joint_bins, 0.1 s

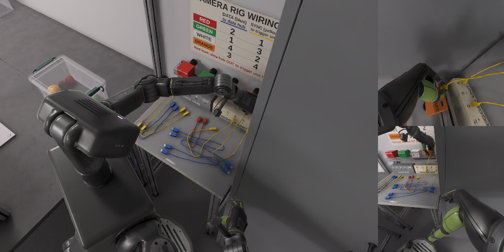R joints 54 81 -90 138 -142 21 -101, 311 -146 135, -14 61 -78, 98 22 0, 96, tips 15 -12 123, 21 106 124, 4 106 125, -13 107 122, -28 104 102. L joints 64 29 -59 78 54 -59 -27, 650 132 178, 38 24 -89, -50 86 2, 0, tips 16 -35 124, 17 -56 126, 7 -45 63, -11 -43 56, -22 -42 51. Torso joints 469. Base. Camera 61 -356 1085, 30 50 -81, 85 -53 -1

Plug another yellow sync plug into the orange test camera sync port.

128 128 128 128 128 128 128 255 128 128 128 128 128 128 128 128 128 128 128 128 128 128 128 128 128 128 128 128 128 128 0 128 128 128 128 128 128 128 128 128 128 128 128 128 128 128 128 128 128 128
